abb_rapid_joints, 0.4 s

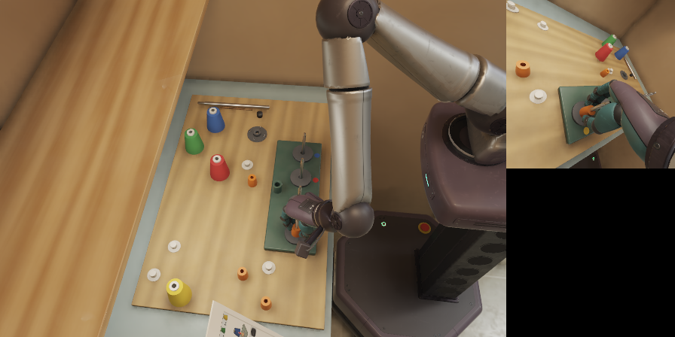R joints 1 60 47 120 78 -72 -24, 415 155 858, 0 0 -100, 77 -64 0, 16, tips 15 32 124, 24 63 125, 6 63 125, -10 42 56, -22 42 51. Torso joints 745. Base. Camera 419 578 1758, 11 -54 -83, -99 -13 -5
MoveAbsJ [0.9,60.3,46.6,120.5,78.1,-72.4,-24.1], vmax, fine, tool0;
g_MoveTo 16.0;
Set_thumb [14.8,32.2,124.0];
Set_index [23.5,63.3,125.1];
Set_middle [5.6,63.1,125.0];
Set_ring [-10.0,42.2,55.9];
Set_little [-21.9,42.0,50.8];
Set_torso [744.9];
Set_base [0.0,0.0,0.0];

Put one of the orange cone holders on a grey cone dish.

MoveAbsJ [2.3,56.6,49.0,121.5,81.4,-72.4,-26.6], vmax, fine, tool0;
g_MoveTo 21.3;
Set_thumb [14.7,28.6,124.1];
Set_index [23.5,66.6,125.2];
Set_middle [5.6,66.3,125.1];
Set_ring [-10.4,41.6,56.6];
Set_little [-21.6,42.0,50.7];
Set_base [0.1,-0.1,0.0];
